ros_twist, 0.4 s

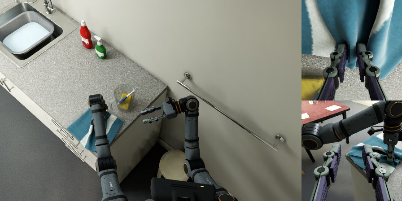R 530 71 273, -13 96 -24, 99 11 -8, 36. L 677 300 36, 16 -6 -98, 34 94 0, 17. Camera -105 162 1505, 50 -8 -86, -9 -100 5

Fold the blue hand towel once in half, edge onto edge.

right_twist: {linear: {x: 0.000, y: 0.000, z: 0.000}, angular: {x: 0.00, y: 0.00, z: 0.00}}
right_gripper: {position: 0.036}
left_twist: {linear: {x: 0.000, y: 0.001, z: 0.000}, angular: {x: 0.00, y: 0.00, z: 0.00}}
left_gripper: {position: 0.009}
